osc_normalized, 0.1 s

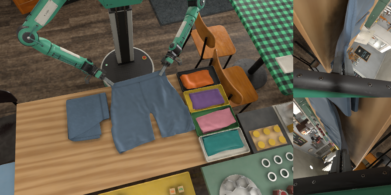R 485 -178 72, 64 67 -38, -51 0 -86, 3. L 488 168 75, 64 -67 -37, 50 0 86, 3. Base. Camera 1162 -148 1293, -39 13 -91, 25 97 3

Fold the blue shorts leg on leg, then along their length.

[-0.027, -0.002, -0.045, 0.012, -0.028, -0.002, 0.98, -0.036, 0.003, -0.046, 0.006, -0.017, 0.001, 1.00, 0.000, 0.000, 0.000]
